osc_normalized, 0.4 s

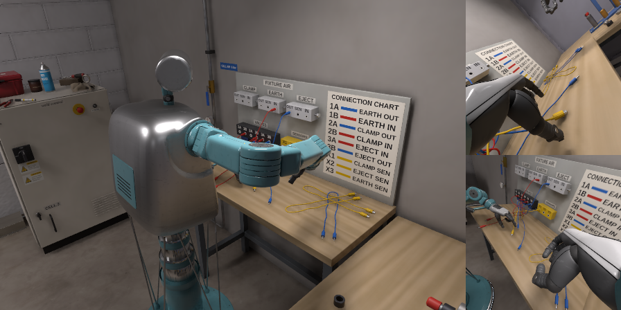R 315 -351 230, -18 39 -90, 91 42 0, 8, tips 17 30 106, 18 63 108, 7 44 74. L 422 -1 64, 28 -35 -89, -46 77 -45, 55, tips 15 3 124, 15 -90 124, 7 -43 74. Base. Camera -460 -1013 790, 56 72 -41, 77 -64 -6

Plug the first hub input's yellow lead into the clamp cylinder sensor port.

[0.000, 0.000, 0.000, 0.000, 0.000, 0.000, 0.84, 0.000, 0.000, 0.000, 0.000, 0.000, 0.000, 0.000, 0.000, 0.000, 0.094, -0.010, -0.107, 0.000, 0.000, 0.000, 0.40, 0.001, -0.103, -0.104, 0.009, 0.096, -0.085, 0.000, 0.000, 0.000, 0.000, 0.000, 0.000]
